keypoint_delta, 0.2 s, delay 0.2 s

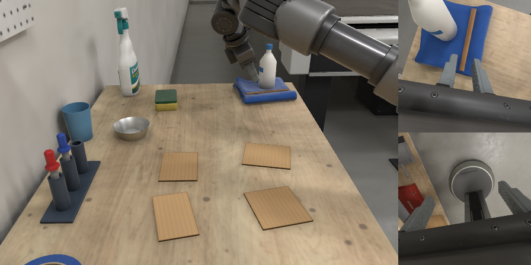R 695 262 809, 0 100 0, 100 0 -1, 110. L 153 357 1017, 41 86 29, 16 24 -96, 26. Camera 445, -1 47 88, 100 2 0

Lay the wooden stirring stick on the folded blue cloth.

R500500500 L474423459500500500500501500
